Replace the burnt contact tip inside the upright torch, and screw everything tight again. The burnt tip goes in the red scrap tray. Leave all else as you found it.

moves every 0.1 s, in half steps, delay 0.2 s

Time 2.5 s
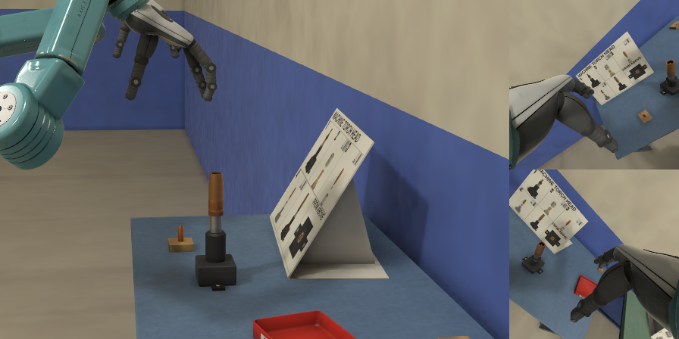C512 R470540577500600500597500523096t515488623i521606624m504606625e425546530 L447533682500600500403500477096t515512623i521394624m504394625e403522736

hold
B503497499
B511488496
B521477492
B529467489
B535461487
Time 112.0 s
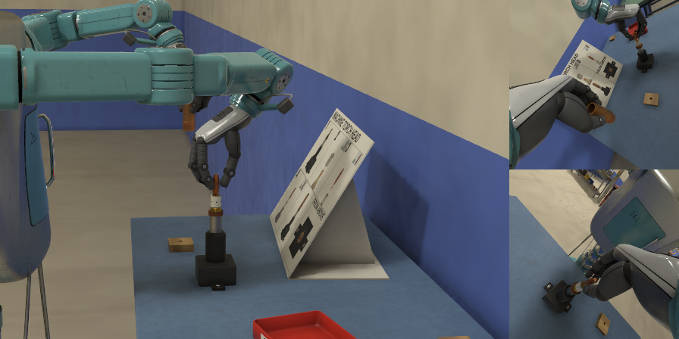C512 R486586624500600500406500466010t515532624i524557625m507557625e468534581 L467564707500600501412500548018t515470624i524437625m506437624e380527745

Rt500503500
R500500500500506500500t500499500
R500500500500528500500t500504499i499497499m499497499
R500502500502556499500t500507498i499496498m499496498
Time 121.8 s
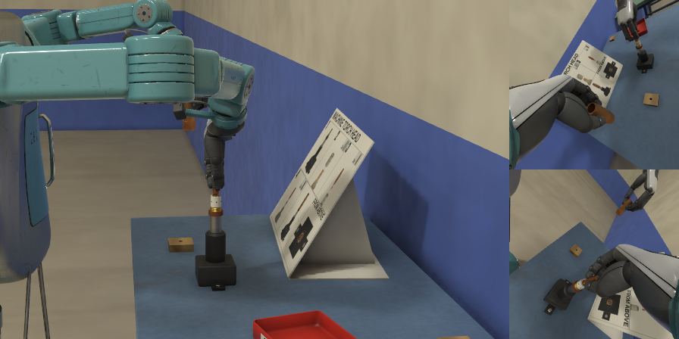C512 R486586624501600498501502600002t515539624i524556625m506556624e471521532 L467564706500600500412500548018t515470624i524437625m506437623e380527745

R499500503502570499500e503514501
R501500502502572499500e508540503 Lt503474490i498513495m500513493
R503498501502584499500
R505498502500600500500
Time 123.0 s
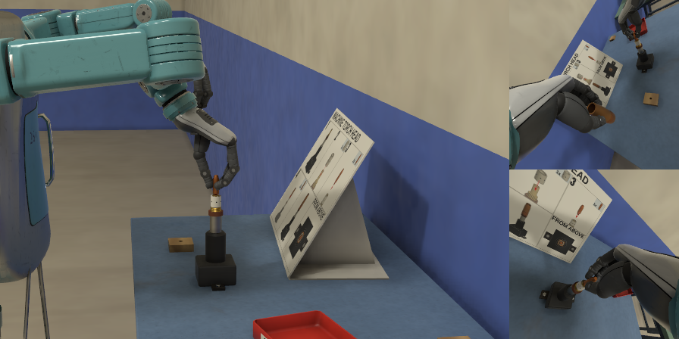C512 R486586625500600501590500457002t513538624i524555624m506555623e472524566 L466564707501600501412500548018t515470624i525437625m507437623e380527745

R503500497498610501500e480512565
R503502497498606501500e477496558
R500500496500582500500e483492537
R500500496500554500500e489490524
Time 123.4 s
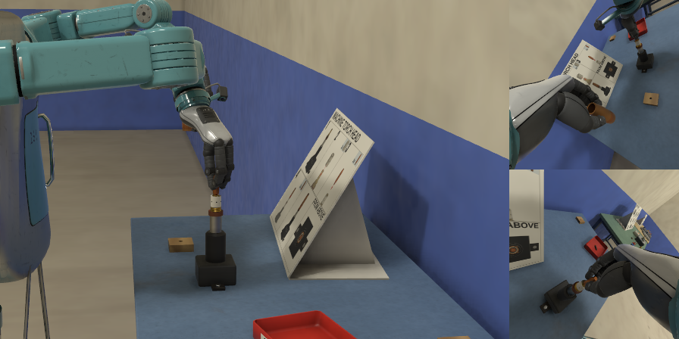C512 R486586625500600500533500406002t513538624i524555624m506556624e468526580 L467564707500600501412500548018t515470624i525437625m507437623e380527745

R498502496499538503500e480460530 Lt504473490
R500502496499532503500e473442538
R500500496500522500500
R500500496501510502500e494488507
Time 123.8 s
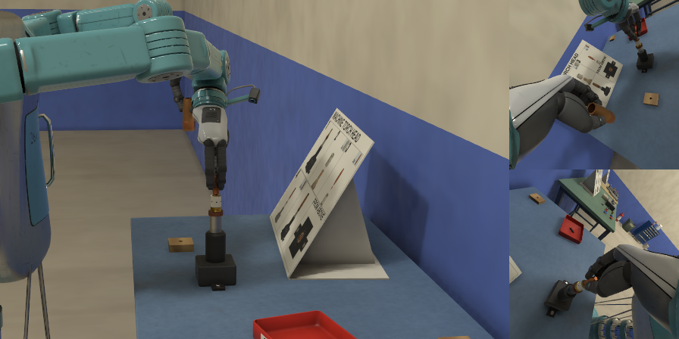C512 R486586625501600500495500400002t513538624i524555624m506556624e463519587 L467564707500600501412500548018t515470624i525437625m507437623e380527745

hold
hold
R500500500500500500500
hold
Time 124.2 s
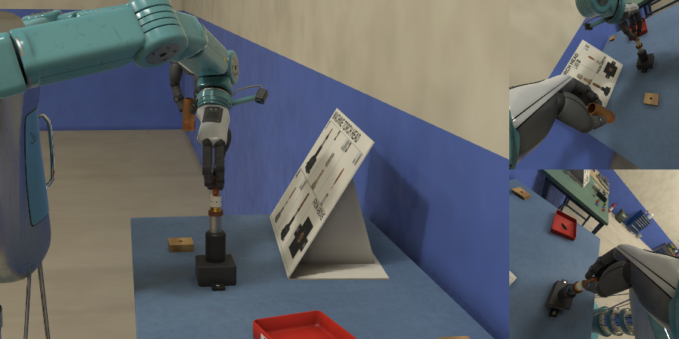C512 R486586625501600500488501401002t513538624i524555624m506556624e462517588 L467564707500600500412500548018t515470624i525437625m507437623e380527745

hold
Rt504512495
R500500500500500500500
hold
hold
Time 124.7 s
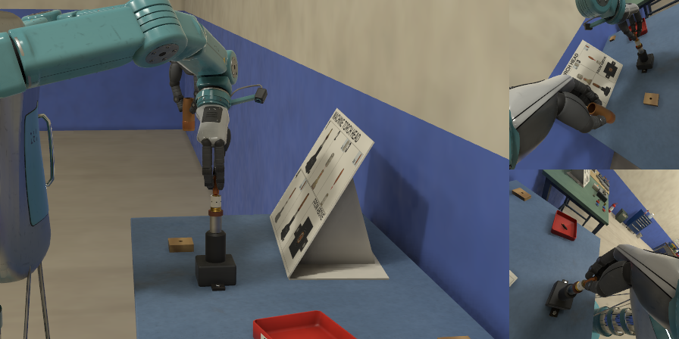C512 R486586625502600501488501401002t514539624i524556625m506556625e462517588 L467564707500600500412500548018t515470624i525437625m507437623e380527745

Lt504472489
hold
R501500497t502506498i499497499m500498499
R500500496500498504500t500499500i500499500m500499500
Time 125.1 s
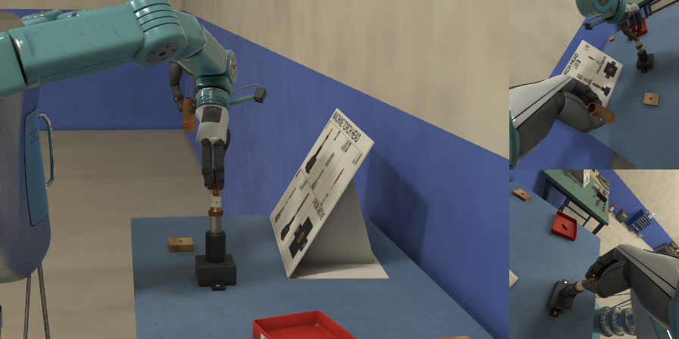C512 R486586625503600501488501401002t514539623i524556625m506556625e462517588 L467564707500600501412500548018t516470624i525437625m507437623e380527745

R499498494498494505500i500501500m500501500
R500498496497490503500t500499500i500502500m500503500e505508491
R499500498499476503500t501500499i500503500m500504500
R499500498499456503500t501499499i500504500m500504500e515510474
